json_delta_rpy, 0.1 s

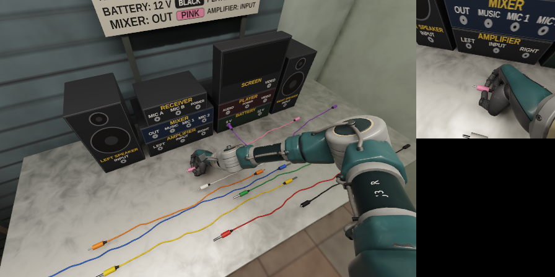R 549 36 -2, -16 51 -85, 96 29 0, 1, tips 18 34 106, 18 57 108, 6 44 68, -10 40 61, -21 40 55. Base. Camera 133 -7 649, 67 -3 -74, -5 -100 0

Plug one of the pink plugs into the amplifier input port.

{"arm": {"grip": 0.00, "middle": {"middle_x": 0.0, "middle_y": 0.0, "middle_z": -1.0}, "ring": {"ring_x": 0.0, "ring_y": 1.0, "ring_z": -1.0}, "little": {"little_x": -0.6, "little_y": -0.2, "little_z": -1.6}}}
